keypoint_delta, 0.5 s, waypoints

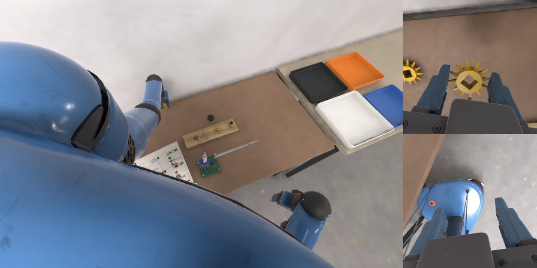R 329 751 71, 6 99 11, 88 0 -47, 70. L -233 875 634, -1 100 9, 99 0 10, 56. Base. Camera 1748, 0 89 45, 100 0 0

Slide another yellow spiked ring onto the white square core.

R500500500 L611381393502498492514499529
